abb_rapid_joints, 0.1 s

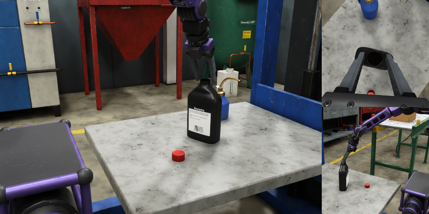R joints 9 86 40 52 133 -29 -8, 747 148 218, 37 25 -90, 55 -84 0, 46. Torso joints 59. Camera 223 -686 432, 38 87 -31, 92 -40 -1
MoveAbsJ [9.0,86.3,40.0,52.3,133.3,-29.5,-7.5], vmax, fine, tool0;
g_MoveTo 46.1;
Set_torso [58.8];

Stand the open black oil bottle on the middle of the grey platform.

MoveAbsJ [9.1,86.3,40.0,52.5,133.3,-29.4,-7.5], vmax, fine, tool0;
g_MoveTo 58.3;
